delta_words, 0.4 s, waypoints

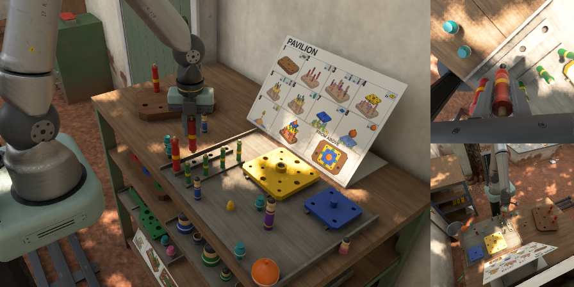R -59 548 810, 0 100 0, 100 0 -6, 21. Base. Camera 1533, 0 59 81, 100 0 0

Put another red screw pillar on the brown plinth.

R right 1 up 57 away 11 ccw 16 close 21 B500500500
